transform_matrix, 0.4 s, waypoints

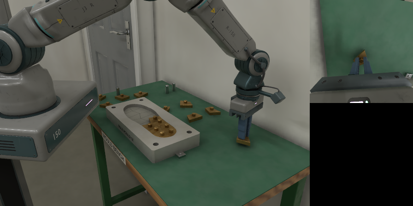R 655 143 817, 0 0 -100, -59 -81 0, 12. Base. Camera 531 -580 1231, -18 90 -40, 98 18 -4
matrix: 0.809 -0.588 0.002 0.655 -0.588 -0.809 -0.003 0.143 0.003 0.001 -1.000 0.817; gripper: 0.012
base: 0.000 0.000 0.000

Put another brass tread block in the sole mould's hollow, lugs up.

matrix: 0.996 -0.089 -0.002 0.583 -0.089 -0.996 -0.004 0.152 -0.002 0.004 -1.000 0.881; gripper: 0.000
